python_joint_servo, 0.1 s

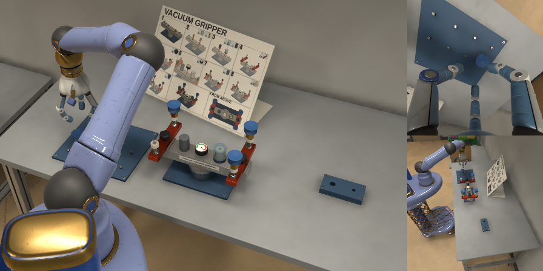R joints -137 -57 -110 100 -58 68 -13, 534 24 129, -1 0 -100, 53 85 -1, 51, tips 0 -33 147, 29 17 146, -29 17 147. Torso joints 568. Base. Camera -682 -165 1145, 72 -10 -68, -13 -99 1
arm.servo_j([-2.398, -0.987, -1.919, 1.741, -1.006, 1.195, -0.231])
arm.gripper.move(0.051)
arm.move_thumb(0.000, -0.033, 0.147)
arm.move_index(0.029, 0.017, 0.146)
arm.move_middle(-0.029, 0.017, 0.147)
torso.move(0.568)
base.move(0.000, 0.000, 0.000)

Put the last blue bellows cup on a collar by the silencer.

arm.servo_j([-2.458, -1.037, -1.974, 1.748, -1.061, 1.135, -0.174])
arm.move_index(0.028, 0.017, 0.146)
arm.move_middle(-0.029, 0.016, 0.146)
